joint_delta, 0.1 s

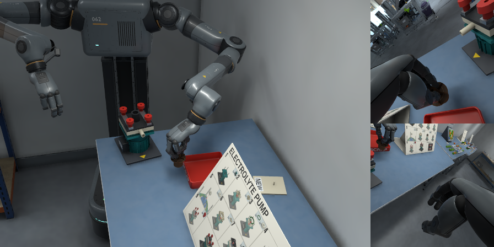R joints 62 88 -59 133 74 -52 36, 525 -166 247, -1 0 -100, 85 53 -1, 36, tips 17 21 124, 26 73 124, 6 73 125, -13 41 66. L joints 34 68 -36 100 93 -59 -34, 582 261 111, 0 0 -100, -48 87 0, 8, tips 16 -33 123, 24 -56 125, 6 -59 125, -14 -43 56. Torso joints 684. Base. Camera 1760 263 1066, -82 1 -58, 0 100 2

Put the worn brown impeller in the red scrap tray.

R500501500500500500500501t500500500i500500500m500500500r500500500 L487518538438579444364492t502483495i499508497m500510495r500500500 B500500500
